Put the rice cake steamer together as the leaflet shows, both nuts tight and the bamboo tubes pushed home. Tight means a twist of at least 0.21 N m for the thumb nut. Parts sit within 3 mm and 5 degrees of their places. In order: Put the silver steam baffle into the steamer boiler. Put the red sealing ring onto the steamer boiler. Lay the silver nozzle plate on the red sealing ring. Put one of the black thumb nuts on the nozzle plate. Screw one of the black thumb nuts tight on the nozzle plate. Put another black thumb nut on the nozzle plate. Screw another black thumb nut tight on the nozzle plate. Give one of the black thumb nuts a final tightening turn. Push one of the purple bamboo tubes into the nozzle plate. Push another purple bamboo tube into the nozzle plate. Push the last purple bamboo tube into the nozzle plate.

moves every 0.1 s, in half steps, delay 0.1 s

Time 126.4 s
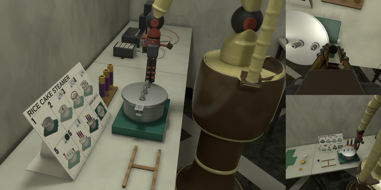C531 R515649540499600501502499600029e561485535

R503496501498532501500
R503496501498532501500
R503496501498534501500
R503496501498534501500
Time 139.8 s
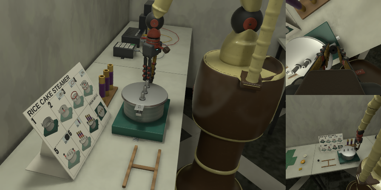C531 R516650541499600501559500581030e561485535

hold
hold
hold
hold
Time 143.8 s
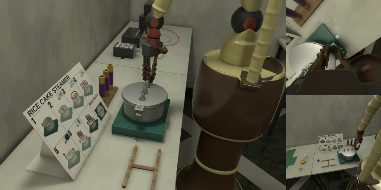C531 R516650541499600500576500565028e561485535

R503496501498532501500
R503496501498532501500
R503496501498534501500
R503496501498534501500
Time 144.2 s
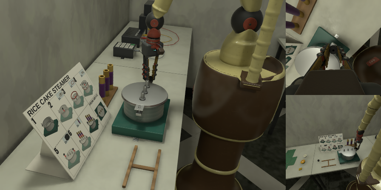C531 R516650541499600500589500546028e561485535

R503496501498532501500
R503496501498532501500
R503496501498532501500
R503496501498534501500
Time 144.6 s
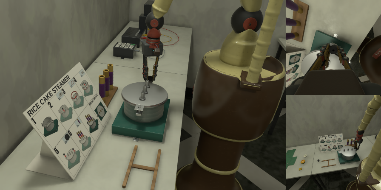C531 R517650541499600500597500524028e561485535

R503496501498534501500
R503496501498532501500
R503496501498532501500
R503496501498526501500
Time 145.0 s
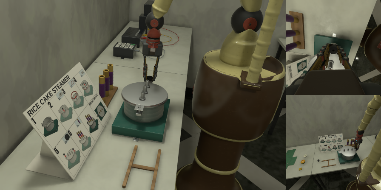C531 R517650541499600501600501498028e561485535

hold
hold
hold
R503496501498514501500
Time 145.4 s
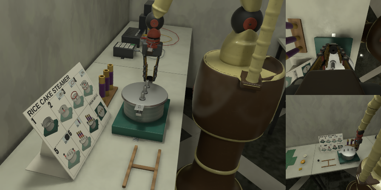C531 R517650541499600501599501489028e561485535

R503496501498538501500
R503496501498558501500
R503496501498566501500
R503496501499566503500
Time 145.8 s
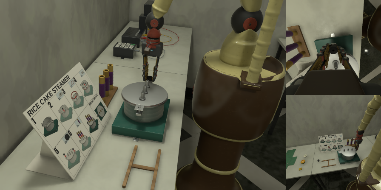C531 R517650541500600501594501467028e561485535

R503496501499566503500
R503496501497566504500
R503496501497566504500
R503496501498566501500
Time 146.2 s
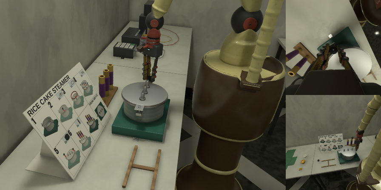C531 R518650540499600500565501424029e561485535

R503496501498552501500
R503496501498526501500
hold
hold
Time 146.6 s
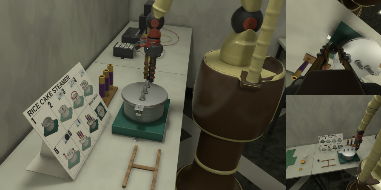C531 R518650540499600501540501409028e561485535

R503496501500500500516
hold
hold
hold
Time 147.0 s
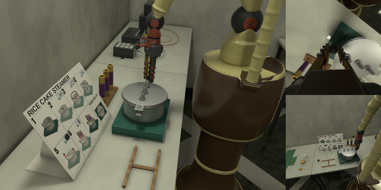C531 R518650539499600501540501408030e561485535

hold
hold
hold
hold
